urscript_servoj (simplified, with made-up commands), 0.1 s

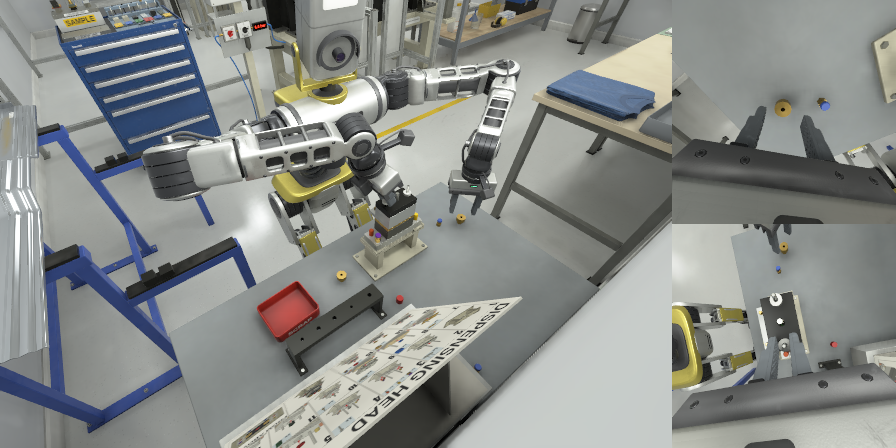R joints 124 43 -102 121 -56 64 -17, 337 -50 227, 0 42 -91, 100 0 0, 17. L joints 99 58 -106 121 -91 80 17, 372 223 54, 0 0 -100, -71 -71 0, 49. Torso joints 337. Base. Camera 722 -428 714, -58 36 -73, 57 82 -5
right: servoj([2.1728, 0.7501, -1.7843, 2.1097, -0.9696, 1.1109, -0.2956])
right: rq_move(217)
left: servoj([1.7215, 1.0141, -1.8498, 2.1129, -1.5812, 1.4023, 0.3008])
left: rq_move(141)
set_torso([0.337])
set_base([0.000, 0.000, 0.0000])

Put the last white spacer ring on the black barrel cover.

right: servoj([2.1568, 0.7515, -1.7961, 2.1246, -0.9938, 1.0900, -0.2890])
right: rq_move(255)
